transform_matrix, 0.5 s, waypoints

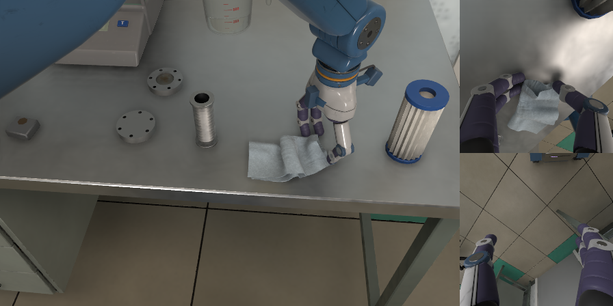R 658 -225 92, 0 0 -100, 0 100 0, 126, tips 0 -75 146, 12 74 147, -12 74 147. L 656 256 16, 1 2 -100, -29 -96 -2, 47, tips 0 35 144, 12 -26 145, -12 -33 146. Camera 252 -32 565, 38 52 -77, 78 -63 -4
right matrix: -1.000 0.000 -0.003 0.658 0.000 1.000 0.000 -0.225 0.003 0.000 -1.000 0.092; gripper: 0.126; thumb: 0.000 -0.075 0.146; index: 0.012 0.074 0.147; middle: -0.012 0.074 0.147
left matrix: 0.958 -0.287 0.008 0.656 -0.287 -0.958 0.018 0.256 0.003 -0.020 -1.000 0.016; gripper: 0.047; thumb: 0.000 0.035 0.144; index: 0.012 -0.026 0.145; middle: -0.012 -0.033 0.146

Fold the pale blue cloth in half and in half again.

right matrix: -1.000 0.000 -0.002 0.659 0.000 1.000 0.000 -0.225 0.002 0.000 -1.000 0.092
left matrix: 0.948 -0.318 0.007 0.659 -0.318 -0.948 0.023 0.263 0.000 -0.024 -1.000 0.028; gripper: 0.007; thumb: 0.000 0.014 0.142; index: 0.012 -0.009 0.144; middle: -0.012 -0.014 0.144
